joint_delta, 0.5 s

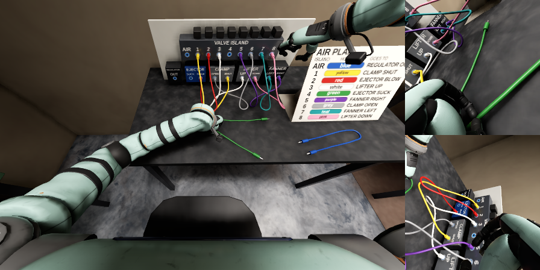R joints 148 79 -146 105 -46 26 116, 546 -272 292, 43 -15 -89, 43 90 5, 14, tips 14 21 90, 14 57 91, 6 37 62. L joints 52 17 -53 98 53 -90 64, 461 -62 11, -1 1 -100, -81 59 1, 0, tips 15 -30 91, 16 -44 92, 5 -38 53. Torso joints 260. Base. Head 0 52. Camera 123 -2 522, 53 0 -85, 0 -100 0

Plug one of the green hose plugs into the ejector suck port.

R500500500500500500500501t500500500i500500500m500500500 L438562531596510400613500t502482489i503516487m500500500 B500500500
